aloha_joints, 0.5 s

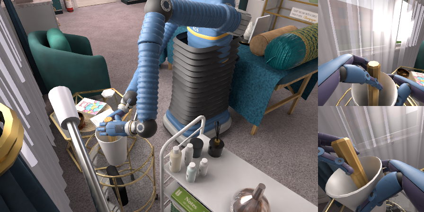R joints 50 -2 -55 76 -8 -45 114, 854 320 647, 35 79 -50, 92 -40 1, 116, tips 15 -44 128, 23 115 139, 6 114 140, -10 111 138. L joints 118 0 147 84 -65 -82 -90, 857 336 739, 2 -75 -66, -96 18 -23, 39, tips 15 -16 146, 24 -70 143, 6 -70 143, -10 -65 139. Torso joints 227. Camera 1012 1059 1433, -39 -67 -63, -86 51 -1
[2.063, -0.007, 2.569, 1.467, -1.128, -1.438, -1.568, 0.34, 0.015, -0.016, 0.146, 0.024, -0.070, 0.143, 0.006, -0.070, 0.143, -0.010, -0.065, 0.139, 0.866, -0.037, -0.962, 1.332, -0.143, -0.791, 1.984, 1.00, 0.015, -0.044, 0.128, 0.023, 0.115, 0.139, 0.006, 0.114, 0.140, -0.010, 0.111, 0.138, 0.227]

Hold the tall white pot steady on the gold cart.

[2.058, -0.013, 2.561, 1.467, -1.117, -1.443, -1.568, 0.21, 0.017, -0.044, 0.145, 0.020, -0.045, 0.134, 0.006, -0.058, 0.138, -0.010, -0.063, 0.139, 0.869, -0.038, -0.962, 1.331, -0.133, -0.792, 1.981, 1.00, 0.016, -0.039, 0.131, 0.022, 0.107, 0.142, 0.006, 0.110, 0.141, -0.010, 0.111, 0.138, 0.226]
